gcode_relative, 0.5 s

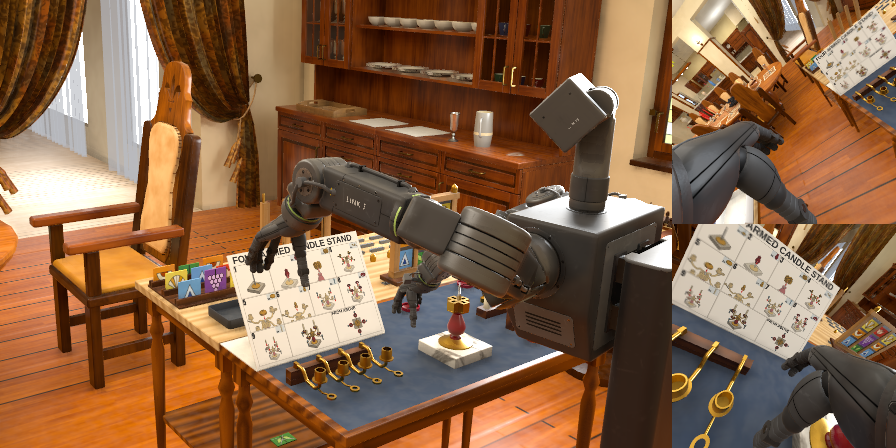R 570 -157 151, 5 11 -99, 92 -40 0, 77, tips 12 -6 105, 20 84 105, 5 84 105, -8 33 55, -18 33 50. L 342 455 475, 0 0 -100, -100 0 0, 81, tips 13 10 103, 18 -89 104, 3 -90 105, -11 -90 102, -24 -88 86. Base. Camera -557 1264 918, 67 -69 -28, -71 -70 3

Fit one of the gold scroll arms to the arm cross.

T1 G91 G1 X5.6 Y31.0 Z-40.2 A-4.3 B2.0 C-3.9 S77.7
T2 G91 G1 X0.1 Y0.6 Z-0.2
